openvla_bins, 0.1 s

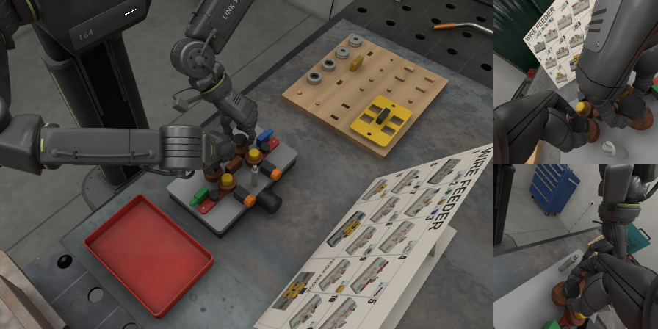R -69 0 830, 0 57 82, 45 -73 51, 11, tips 6 24 103, 23 57 106, 6 38 53, -8 34 48, -18 34 43. L -15 -54 868, 0 58 82, -93 -31 21, 14, tips 12 -21 104, 12 -58 106, 5 -38 53, -9 -34 48, -18 -34 43. Base. Camera 778, 0 -58 -82

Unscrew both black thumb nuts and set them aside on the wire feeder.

127 128 127 129 138 145 33 128 123 129 127 136 130 128 128 128 128 127 129 128 128 128 128 128 128 128 139 145 2 128 133 129 127 122 129 128 129 129 128 129 129 128 129 128 128 128 128
